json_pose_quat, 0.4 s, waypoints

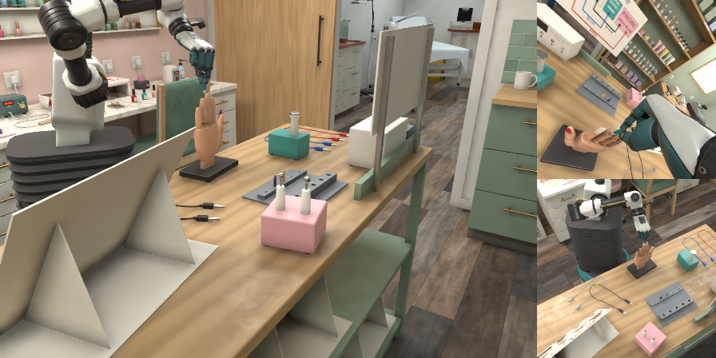R 364 -469 283, -3 -16 -99, 50 -86 13, 0, tips 15 39 124, 17 52 125, 6 45 63, -10 43 56, -22 42 51. Base. Camera 32 -1746 503, 36 85 -38, 92 -39 1
{"arm": {"position": [0.364, -0.469, 0.283], "rotation": [0.076, 0.963, 0.257, -0.033], "gripper": 0.000, "thumb": [0.015, 0.039, 0.124], "index": [0.017, 0.052, 0.125], "middle": [0.006, 0.045, 0.063], "ring": [-0.010, 0.043, 0.056], "little": [-0.022, 0.042, 0.051]}, "base": [0.000, 0.000, 0.000]}

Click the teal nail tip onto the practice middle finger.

{"arm": {"position": [0.367, -0.473, 0.273], "thumb": [0.020, 0.061, 0.114], "index": [0.021, 0.030, 0.115], "ring": [-0.010, 0.044, 0.056], "little": [-0.021, 0.042, 0.051]}}
